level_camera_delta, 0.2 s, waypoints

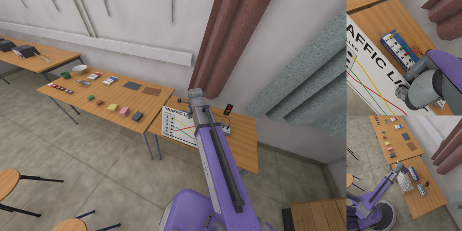R 113 613 531, -7 95 -31, 19 32 93, 0, tips 15 41 122, 21 54 121, 5 51 123, -12 48 119, -28 50 106. Base. Head 23 49. Camera 908, 0 75 66, 100 0 0

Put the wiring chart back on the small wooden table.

R501518496t502534480i498479490m500490494r500497498l500500500 B500500500 E500500
